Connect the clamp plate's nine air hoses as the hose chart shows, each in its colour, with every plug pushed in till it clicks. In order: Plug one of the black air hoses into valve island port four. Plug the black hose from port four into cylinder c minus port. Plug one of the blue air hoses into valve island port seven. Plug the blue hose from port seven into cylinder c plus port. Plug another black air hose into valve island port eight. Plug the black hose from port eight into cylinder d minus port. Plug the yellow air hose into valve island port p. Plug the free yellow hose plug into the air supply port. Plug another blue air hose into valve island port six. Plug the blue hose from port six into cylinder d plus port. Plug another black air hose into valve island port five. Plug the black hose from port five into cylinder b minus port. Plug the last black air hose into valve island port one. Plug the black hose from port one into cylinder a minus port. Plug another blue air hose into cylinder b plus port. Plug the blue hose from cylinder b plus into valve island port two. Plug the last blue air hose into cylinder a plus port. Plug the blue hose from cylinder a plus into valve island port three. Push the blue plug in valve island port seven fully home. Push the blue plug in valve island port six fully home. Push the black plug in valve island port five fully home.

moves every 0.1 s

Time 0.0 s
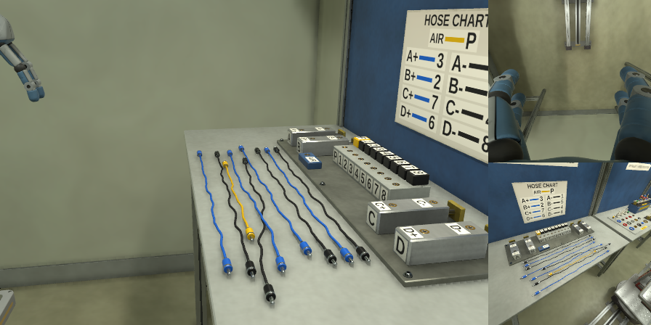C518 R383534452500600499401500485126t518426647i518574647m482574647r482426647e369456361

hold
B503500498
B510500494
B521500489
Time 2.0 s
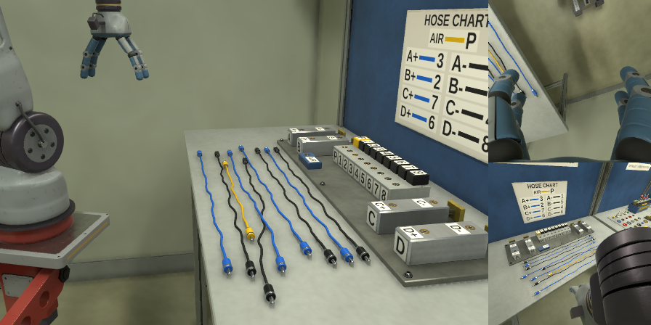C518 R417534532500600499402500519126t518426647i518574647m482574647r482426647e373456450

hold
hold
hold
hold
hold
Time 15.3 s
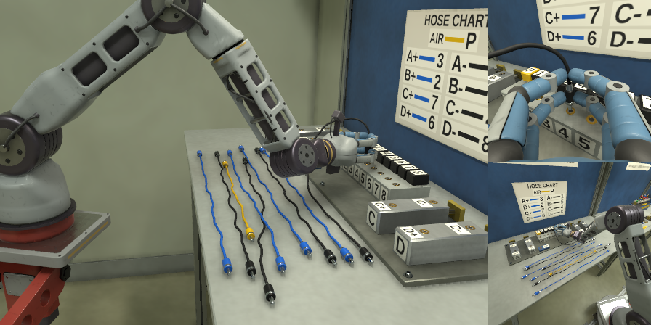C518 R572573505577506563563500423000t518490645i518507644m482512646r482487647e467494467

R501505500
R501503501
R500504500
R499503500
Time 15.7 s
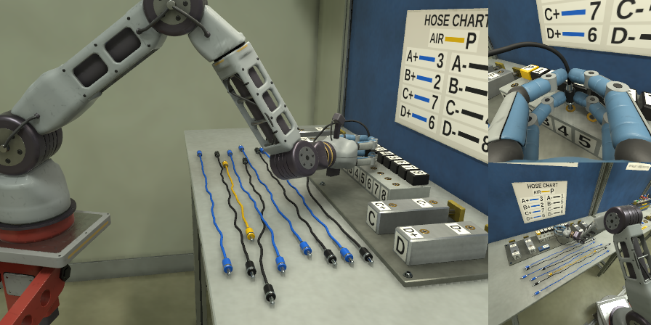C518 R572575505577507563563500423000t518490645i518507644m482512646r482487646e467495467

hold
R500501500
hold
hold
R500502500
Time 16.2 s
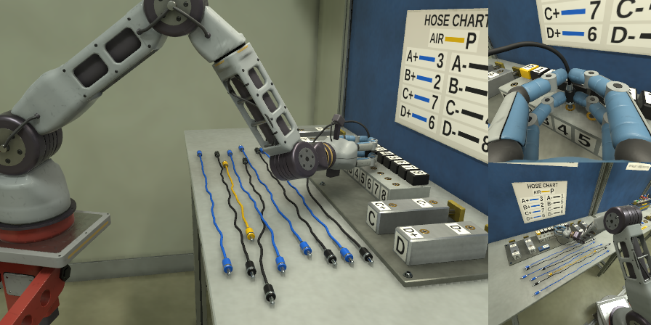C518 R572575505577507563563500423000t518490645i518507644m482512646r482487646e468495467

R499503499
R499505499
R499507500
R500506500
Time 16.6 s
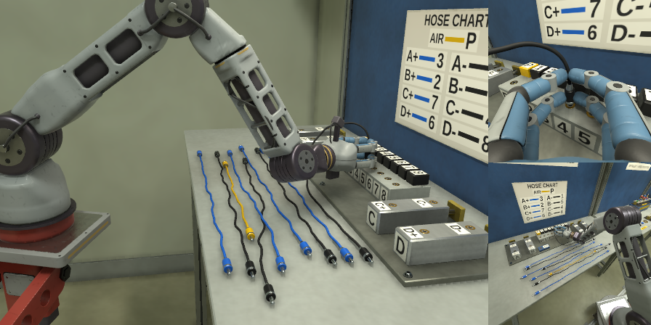C518 R572576505577507563563500423000t518490645i518507644m482512646r482487646e468496467

hold
Rm500483493
hold
Rt500510496i500487494m500479491r500521490
Rt500517491i500477487m500469483r500532482
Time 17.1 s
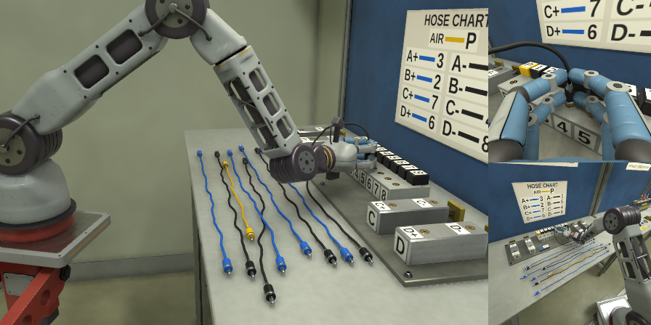C518 R572577505577506563563500423000t518491645i518507644m482512646r482488646e468496467

R500504500t500520489i500473483m500465479r500536478
R500507500t500520489i500473483m500465479
R500509500i500473483r500536478
R499510500
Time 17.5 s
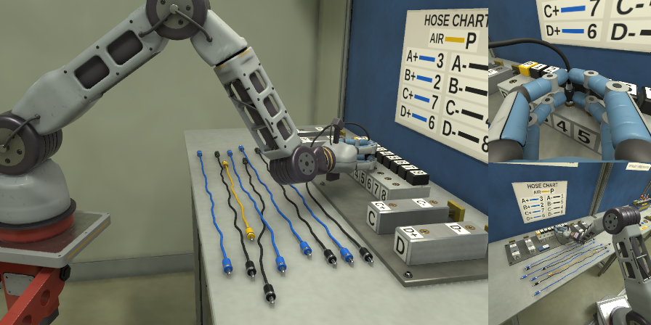C518 R572577505577506563564500423000t518491645i518506643m482511646r482488646e469497467

R499511501
R500509501
Ri500474484m500466480r500535479
Rt500517491i500477487m500470483r500532482
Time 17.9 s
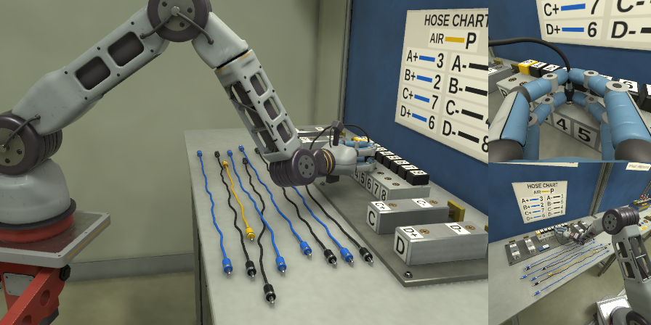C518 R572578505577506563563500423000t518492645i518506643m482511646r482488646e469498467

Rt500518490i500476486m500469482r500533481
Ri500475485m500468481r500534480
Rt500519489i500474484m500467480r500535479
hold
R500504501t500513493i500481490m500475487r500527486
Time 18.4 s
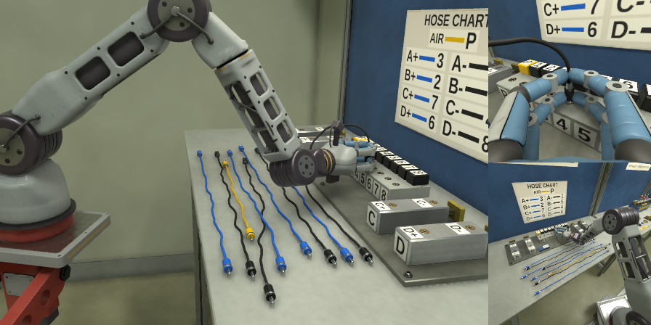C518 R572578505577506563563500423000t518491645i518506644m482511646r482488646e469498467

R500501501t500501499i500498499m500492497r500509496
R500500501t500492502i500510503m500505501r500496500
R498500499t500491502i500512503m500507501r500494500
R489496491t501491502i500514503m500507501r500494500
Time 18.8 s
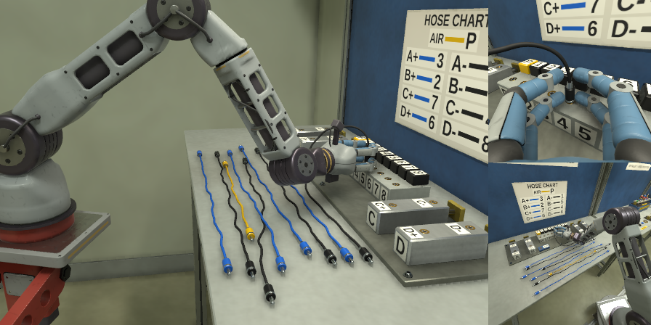C518 R571578504577507563563500423015t518484646i518515646m482516647r482484646e469497467

R477490481t500496500i500506501r500496500
R467480472t500499500m500501500r500499500
R463472467t500501500i500499500
R466466461498497499500
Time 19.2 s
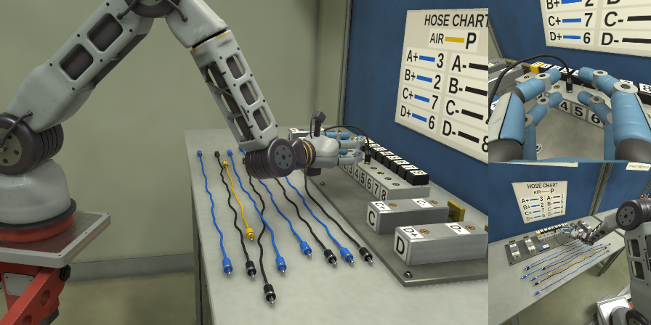C518 R558569492577507563563500423021t518482647i518519647m482518647r482482646e460487461

R473467456495493499500
R484474448490488499500
R493483442484483500500
R500491441478480501500
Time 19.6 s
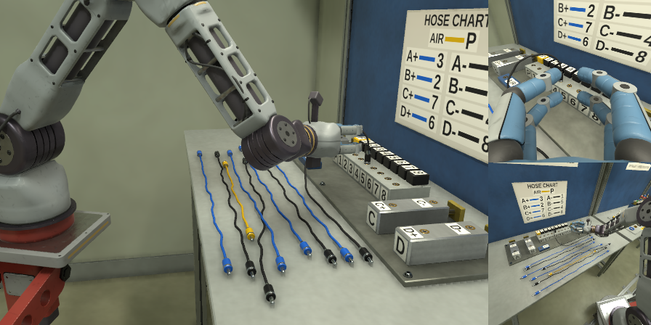C518 R551560471564518575577487437020t518482647i518518647m482518647r482482646e450480448

R502496445474479502500
R503501451472481503500
R503503456470483504500
R502506461469484506500
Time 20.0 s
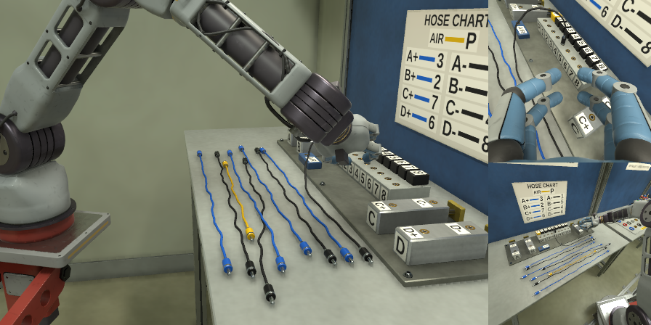C518 R552561451542552575591471469020t518482647i518518647m482518647r482482646e450483439

R502508463469486507500
R502511464469488509500
R502512466468490509500
R503515466468492510500
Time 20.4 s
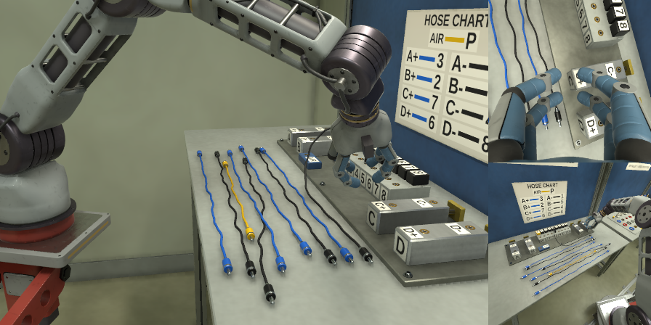C518 R552567434522584549597476498020t518482647i518518647m482518647r482482646e454487439

R503518465468493511500
R502523463468494512500
R502528465469494512500
R502530472476496509500
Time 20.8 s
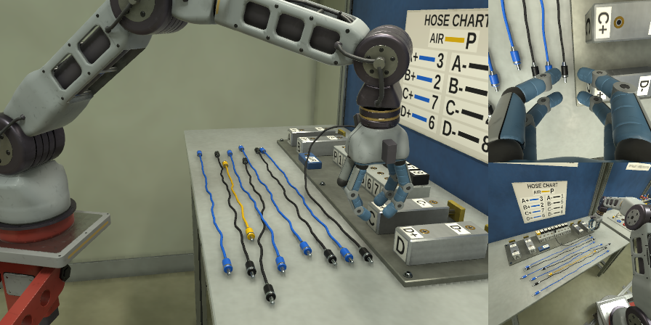C518 R552577418504599509599495513020t518482647i518518647m482518647r482482646e461494442

R502528481485498506500
R500517490493499503500
R500508498
hold
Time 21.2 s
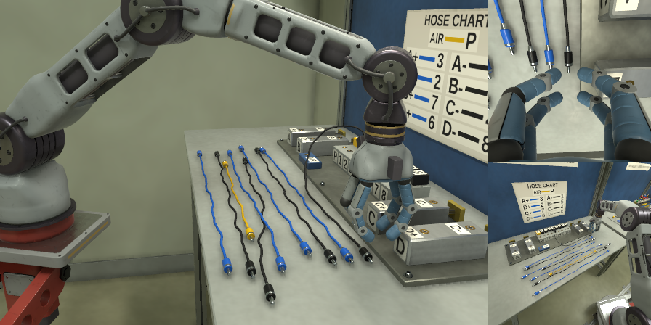C518 R552583413501600500599499514020t518482647i518518647m482518647r482482646e465498442

hold
hold
R498504510499499504500t500498500i500502500m500502500r500498500
R497509520499499508500t500495500i500505500m500505500r500495500
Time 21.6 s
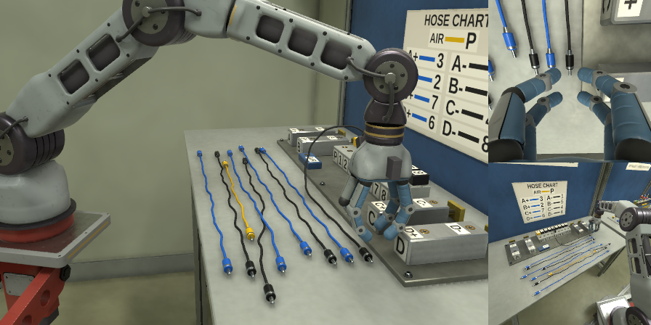C518 R552584416497600499599503515022t518481647i518519647m482519647r482481646e465498443

R498514526499499510500t500495500i500505500m500505500r500495500
R498516522498499509500
R499518515499499506500
R499519507m500505501
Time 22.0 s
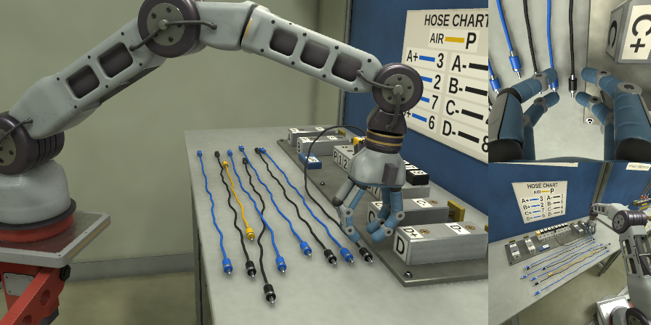C518 R550589424487599498598513516030t518477647i518523647m482514645r482477646e470503447

R499516503m500509501
R498510500m500514502
R496505497m500513502
R495502497
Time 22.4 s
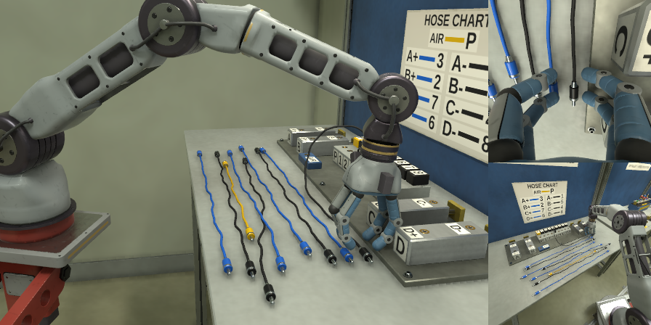C518 R549593424487599497598513517030t518477647i518523647m482527647r482477646e470503448

R495504497
R495505497m500501500
R495507497m500500501
R495508498m500499500
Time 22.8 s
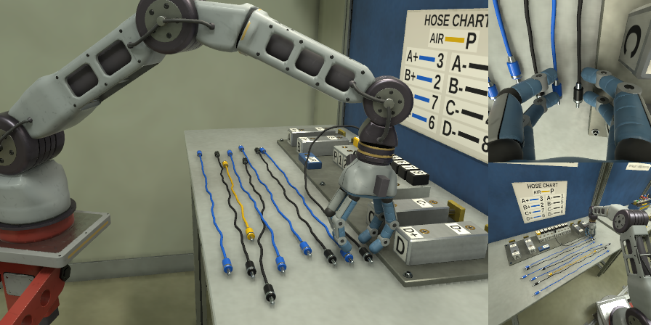C518 R547594424487599497598513517030t518477647i518523647m482527647r482478646e469502448

R494507497m500499501
R494506497m500498500
R496504498m500497500r500498502
R500498500
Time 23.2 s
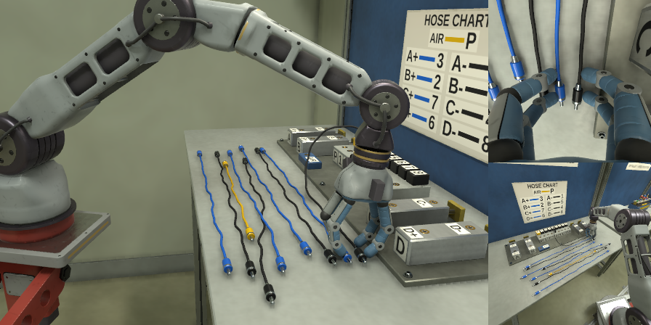C518 R545595423486599497598514516030t518477647i518523647m482526647r482476646e469501447

R502489499501501499500m500498499r500500501
R501479497501501498500t500502500i500498500m500497499r500499500
R502474488501501494500t500505500i500495500m500494500r500499500
R505476481501501491500m500495500
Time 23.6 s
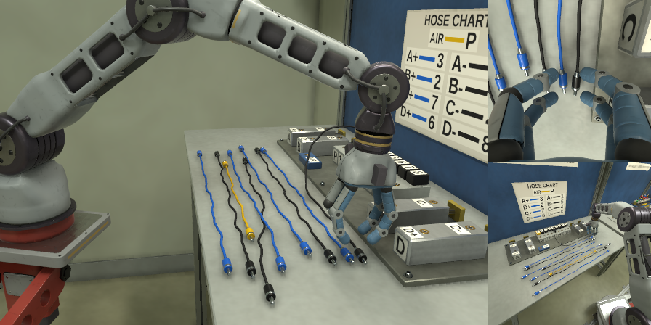C518 R547587420492600499599508515024t518480647i518520647m482521647r482475647e466498447

R505481477501502491500m500495500
R505487481501501493500t500504498i500495498m500495498r500508498
R503493488t500501500i500499500m500499500r500502500
Rr500504500
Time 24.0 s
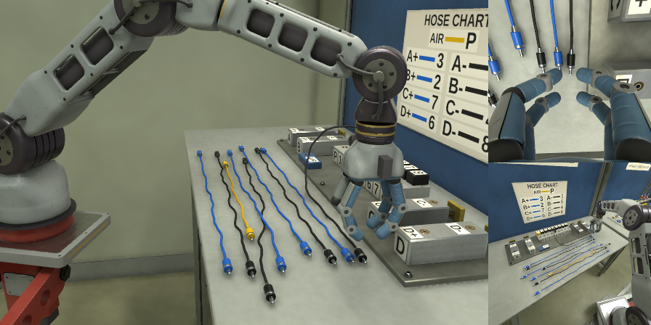C518 R549582414500600500599500514017t518483646i518517646m482517646r482479646e462495443

Ri500500501m500500501r500500501
Rt500499500i500501500m500500501r500504500
R500501501r500503500
R500508509501498500500
R500516518501496500500m500500499
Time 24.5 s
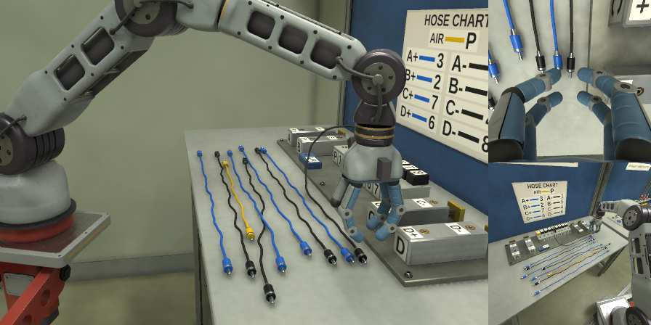C518 R548585416500600501599500516020t518482646i518518646m482518647r482482647e463495443

R499522522501495500500
R499525520501496500500
R499525512
R500522505500499500500
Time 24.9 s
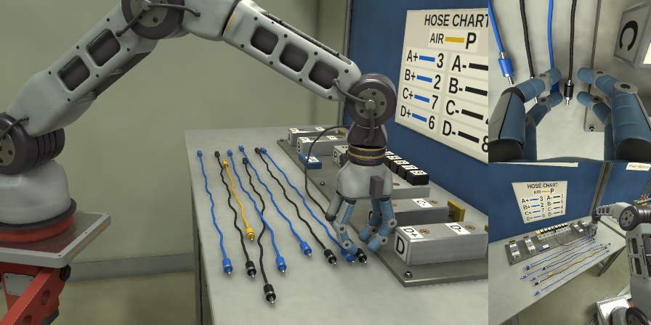C518 R548594423500600502598500520020t518482646i518518646m482518646r482483646e464496446

R500513501
hold
R500501500
Rm500502501
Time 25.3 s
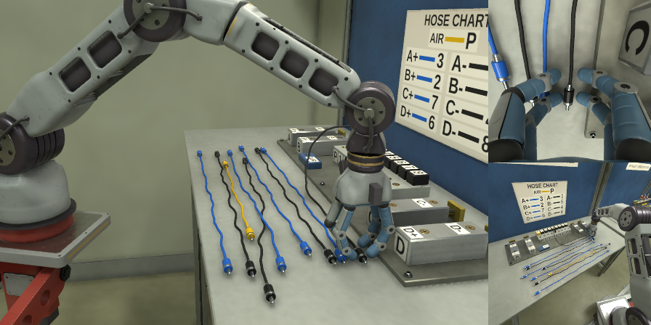C518 R548597423500600501598500521020t518482646i518518646m482516646r482483646e465497446

hold
hold
R500502500t500501500i500499500m500501501r500501500
Rt500504500i500496500m500497501r500504500
Rr500504500
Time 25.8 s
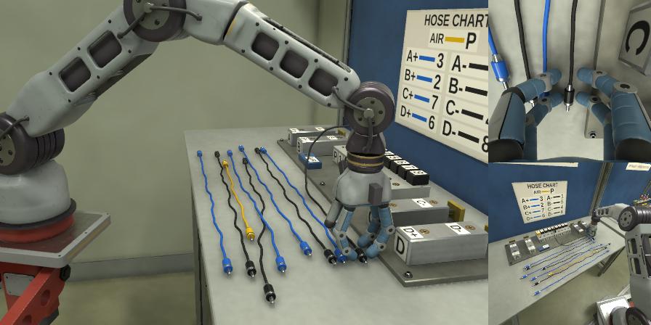C518 R548597423500600501598500521018t518483646i518517646m482515646r482484646e465497446

Rt500504500i500496500m500496500r500504500
Rt500504500i500496500m500495500r500504500
Rt500504500i500496500m500499500r500499500
Rt500504500i500496500r500499500
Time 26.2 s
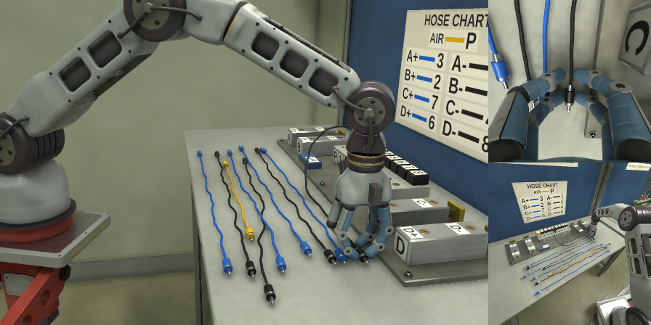C518 R548597423500600501598500521008t518489646i518512646m482514647r482485647e465497446

Rt500504500i500495500
Rt500504500i500495500
Rt500504500i500495500
Rt500505500i500494500
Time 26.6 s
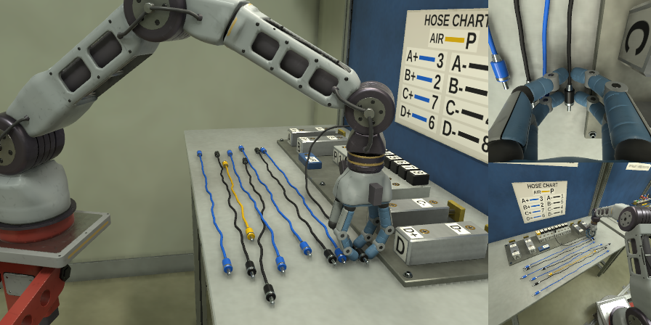C518 R548597423500600501598500521002t518492647i518509647m482514647r482485646e465497446

Rt500506499i500493499
Rt500504498i500495498m500496499r500503499
Rt500509496i500488495m500489497r500510497
Rt500513494i500482491m500483493r500516494
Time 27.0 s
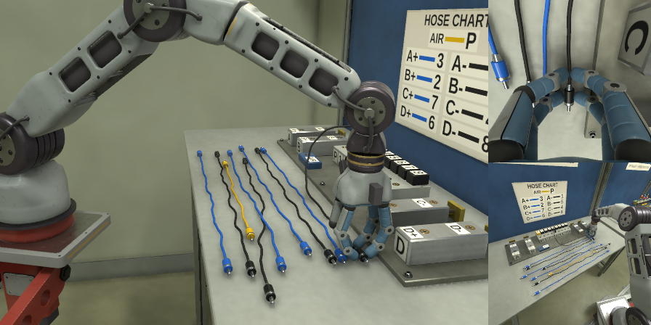C518 R548597423500600502598500521001t518492648i518509648m482512647r482485646e465497446

Rt500515493i500479490m500482492r500518493
hold
Ri500480490
R500495501
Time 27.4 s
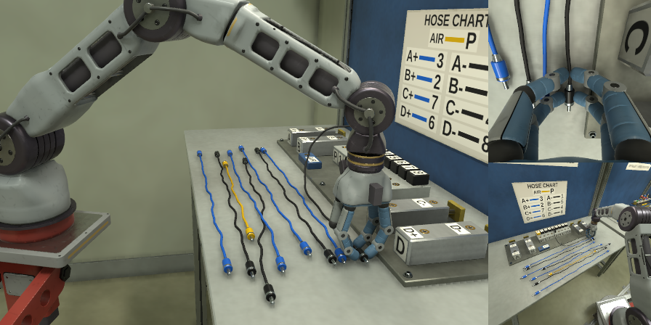C518 R548597423500600502598500521001t518492647i518509648m482512647r482487646e465497446

R502484502
R505472502506503497500
R506467501515509492500
R507466501523513488500
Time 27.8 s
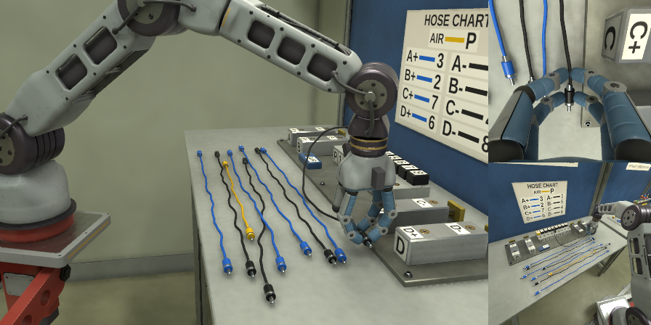C518 R550587424505599511599493515001t518492647i518509648m482512647r482487646e462494444

R509470503527514487500
R511474504528514487500
R512478504528514487500
R513481505528515487500
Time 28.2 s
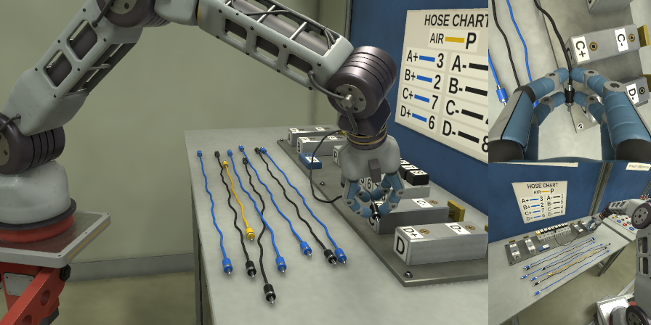C518 R555576427528586543596475489000t518492647i518509648m482512647r482487646e456491437

R515484507528515487500
R517487508529515488500
R519490509529515488500
R520492510528516489500
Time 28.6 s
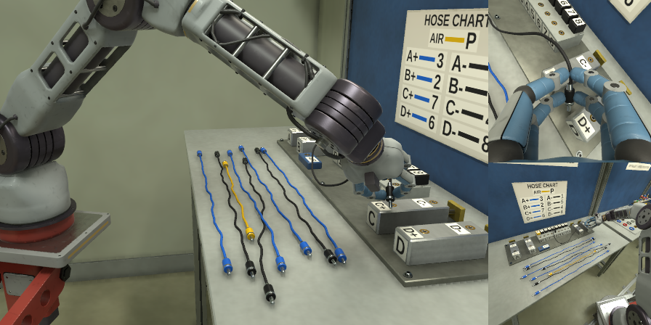C518 R563569431552557564585470457000t518493647i518509647m482512647r482487646e455492431

R522493512528517489500
R524494514527518489500
R527496516526519490500
R531500519524519491500
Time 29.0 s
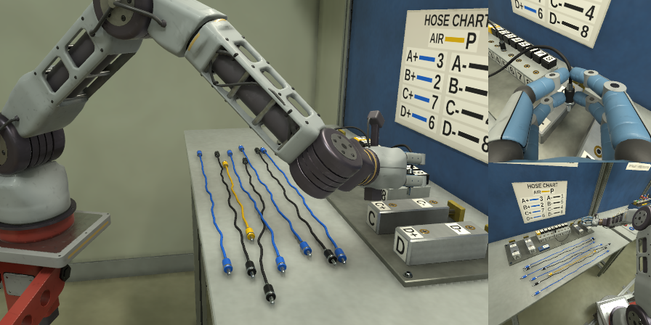C518 R573565437575522563567481428000t518493647i518508647m482512647r482487646e459496432

R536507523522518492500
R535515522515513494500
R527519517507507497500
R516516510
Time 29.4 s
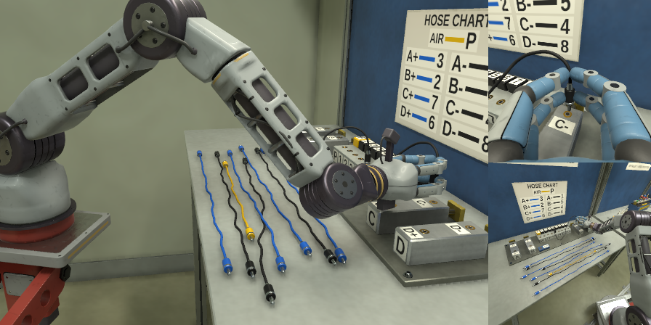C518 R587569445586504551551494414000t518493647i518508647m482512647r482487646e468504438

R507508505
hold
hold
hold
R499503500501500500500
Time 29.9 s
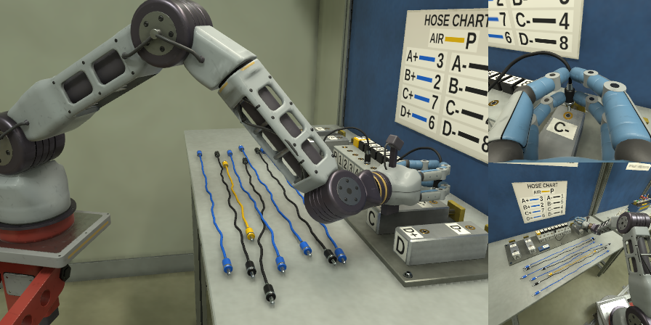C518 R589572446586503550550494414000t518493647i518508647m482512647r482487646e469506438

R498507500
R498508500
R500505500
R501504500
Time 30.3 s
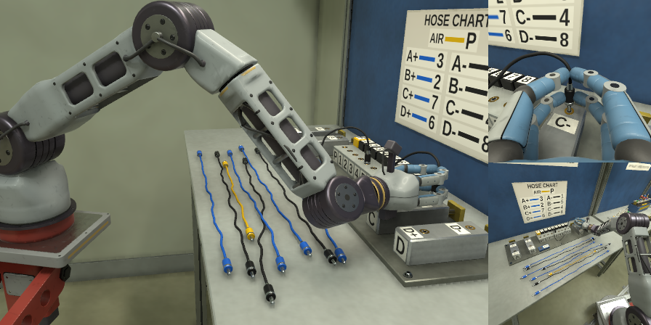C518 R589574446587503550550494414000t518493647i518508647m482512647r482487646e470508438

R501504500
R500504500
R499503500
hold
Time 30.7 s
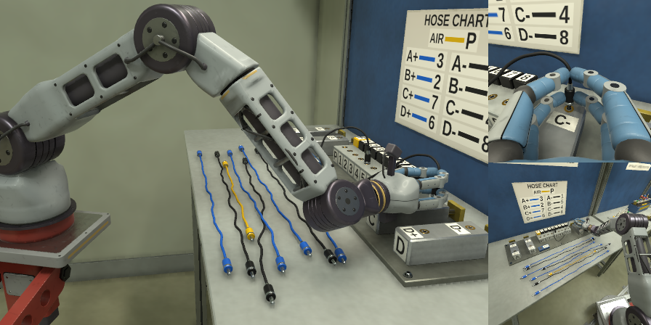C518 R589575446586503550550494414000t518493647i518508647m482512647r482487646e471509438

hold
R500501500
hold
Rt500516492i500477488m500479490r500520491
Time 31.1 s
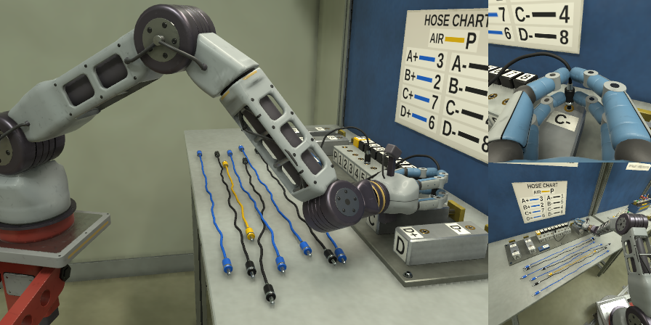C518 R589575446586503550550494414000t518493647i518508647m482512647r482487646e471509438

R499502500t500523486i500467479m500469482r500530483
R499503500t500526484i500463475m500465478r500534480
R499505499t500525484r500534479
R499508499
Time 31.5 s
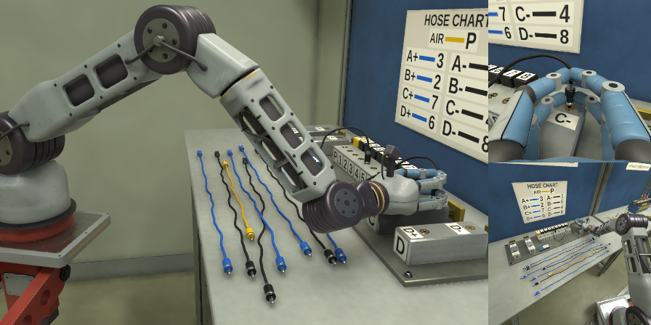C518 R589576446586502550550494414000t518495646i518505646m482512646r482488646e471509438

R499509500
R500510500
R500511500
R500512500r500533480
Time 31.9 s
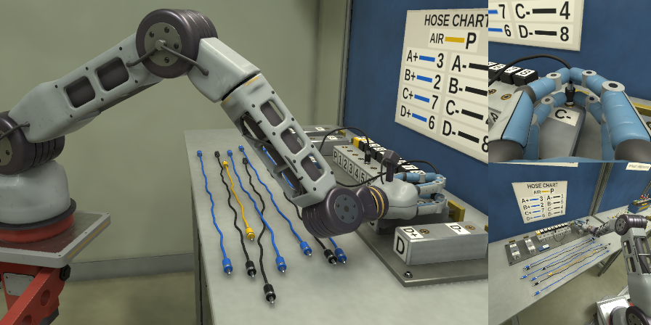C518 R589578446586502550550494414000t518495646i518505646m482512646r482488646e471511437

R500510500
hold
hold
R499505500t500522487i500469480m500468481r500530483
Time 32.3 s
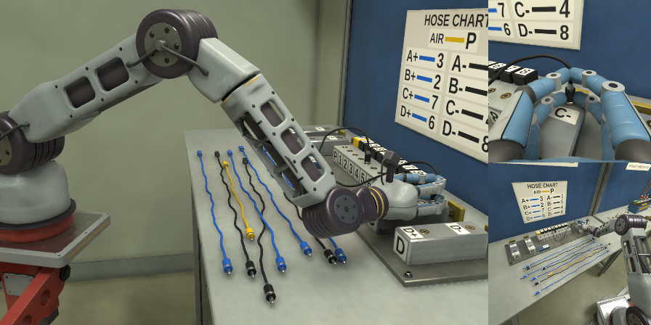C518 R589578446586503550550494414000t518495646i518506646m482512646r482488646e471510437

R499501500t500509494i500485491m500482491r500517492
Rt500493499i500505498m500499498r500500499
R497500498t500488500i500512500m500506500r500494501
R486496491t500488501i500514501m500506500r500494501
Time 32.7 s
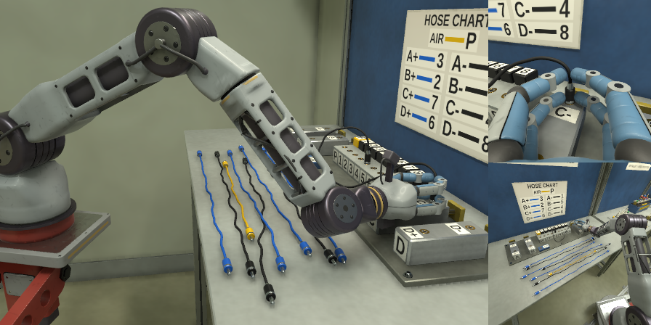C518 R588578446586503550550495414010t518486646i518512645m482515646r482485646e471510437

R473489483i500512502m500506501r500494501
R462477477t500497501i500504501m500502501r500498501
R456469477499499500500t500501500
R455465493495496499500t500501500m500499500r500501500
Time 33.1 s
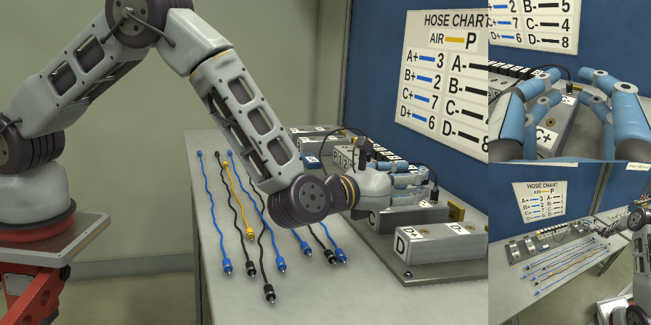C518 R571568437586503550550493414021t518482647i518519647m482518647r482482647e462499433

R458467514490492498500i500499500
R466476538484486496500
R474487551479480494500
R481495557476476492500
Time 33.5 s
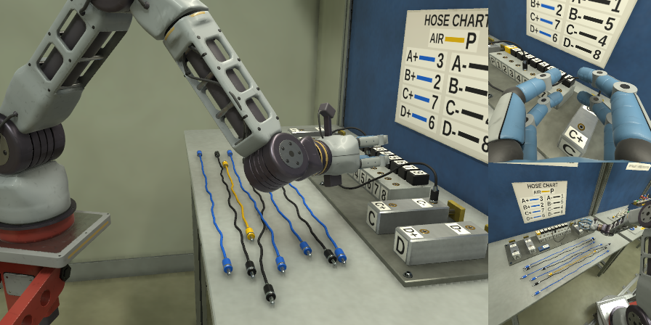C518 R557560454574512566566470431020t518482647i518518647m482518647r482482647e452485438

R483496555475475490500
R485497553475475488500
R486497549476475487500
R487497546477475486500
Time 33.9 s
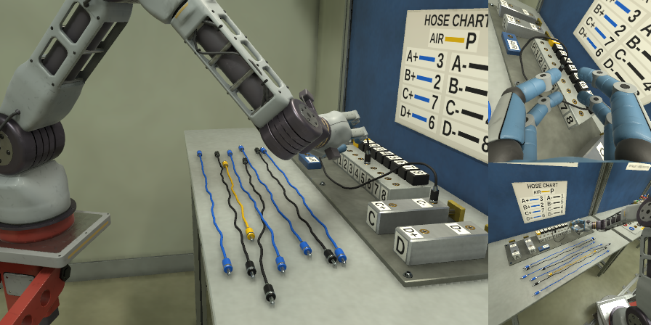C518 R550559475551527581575440473020t518482647i518518647m482518647r482482647e450481446

R487498544478475486500
R488498542479475485500
R489498541480475485500
R489500540481474484500
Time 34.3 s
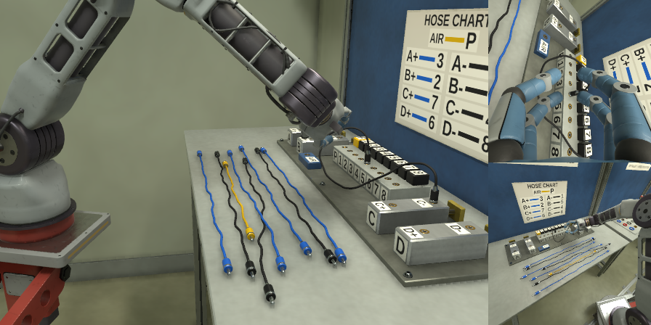C518 R545559493529544585561423519020t518482647i518518647m482518647r482482647e450479455

R489501539482473484500
R489502538483473484500
R489502539483473484500
R489503539484473484500
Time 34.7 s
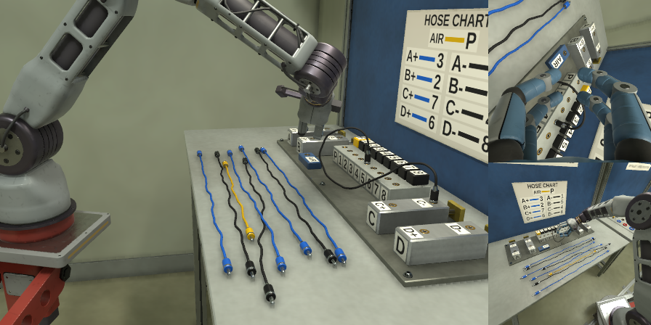C518 R539561509508561579526422557020t518482647i518518647m482518647r482482647e451478464

R488504539484473484500
R488506538485472485500
R489506538485471485500
R489507538486471485500
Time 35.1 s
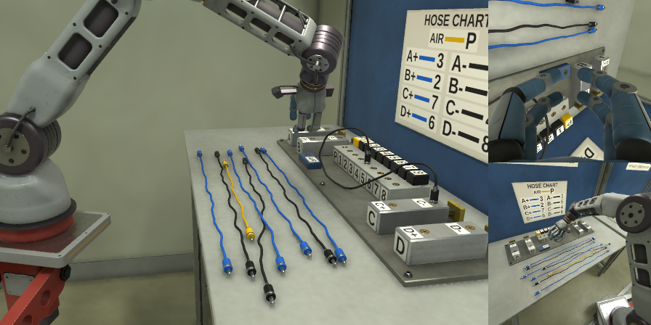C518 R534563524494577564482436575020t518482647i518518647m482518647r482482647e452479475

R488506539487471485500
R488506540487470486500
R487507541487470486500
R486507541488470486500
